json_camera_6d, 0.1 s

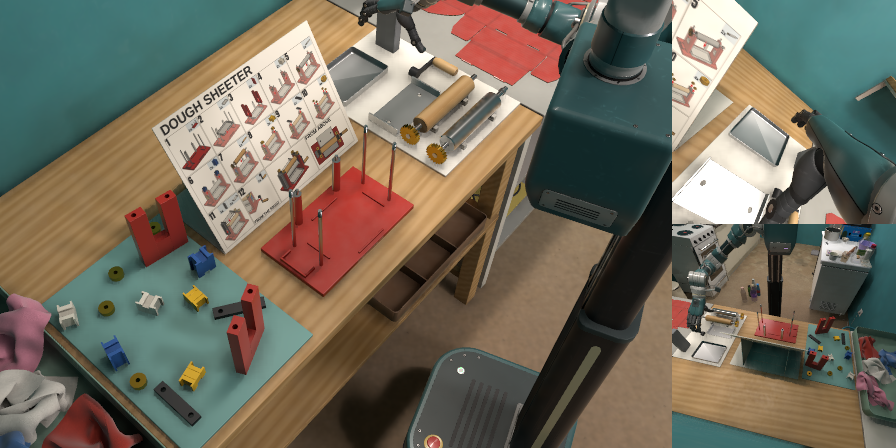R 123 -414 1621, 0 61 79, -79 -49 37, 96, tips 15 -33 109, 21 126 110, 4 127 111, -13 128 107, -30 123 86. Base. Camera 1220, 0 -60 -80
{"arm": {"position": [0.123, -0.414, 1.621], "rotation": [-0.614, 0.627, -0.479, -0.789, -0.487, 0.374], "gripper": 0.096, "thumb": [0.015, -0.033, 0.109], "index": [0.021, 0.126, 0.110], "middle": [0.004, 0.127, 0.111], "ring": [-0.013, 0.128, 0.107], "little": [-0.030, 0.123, 0.086]}, "base": [0.000, 0.000, 0.000]}

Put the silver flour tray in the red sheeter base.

{"arm": {"position": [0.088, -0.414, 1.650], "rotation": [-0.648, 0.606, -0.462, -0.762, -0.520, 0.386], "gripper": 0.096, "thumb": [0.015, -0.034, 0.109], "index": [0.021, 0.127, 0.110], "middle": [0.004, 0.128, 0.111], "ring": [-0.013, 0.127, 0.108], "little": [-0.030, 0.124, 0.086]}, "base": [0.000, 0.000, 0.000]}
